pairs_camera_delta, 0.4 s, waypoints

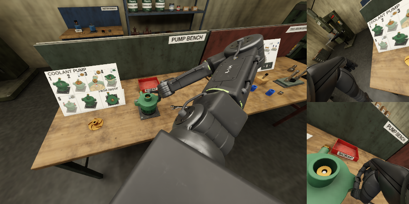R 40 -33 680, -13 59 79, 17 -78 61, 5, tips 14 26 90, 16 50 91, 6 37 57, -8 33 51, -17 33 46. L -477 108 299, 0 68 74, 83 42 -38, 81, tips 13 10 103, 18 -89 104, 3 -90 105, -11 -90 102, -24 -88 86. Base. Head -56 48. Camera 599, 0 -67 -74

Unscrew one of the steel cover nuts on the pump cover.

R: position x=-2 y=-2 z=-1 rotation rx=+1.8 ry=-32.3 rz=-45.1 grip=-5 thumb thumb_x=+1 thumb_y=+8 thumb_z=-4 index index_x=+1 index_y=-8 index_z=-4 middle middle_x=+0 middle_y=+0 middle_z=-3 ring ring_x=+0 ring_y=+1 ring_z=-3 little little_x=+0 little_y=+1 little_z=-3 | L: position x=+0 y=+0 z=+0 rotation rx=+0.0 ry=+0.0 rz=+0.0 | base forward=+0 left=+0 turn_left=+0.0 | head pan=+0.1 tilt=+0.0
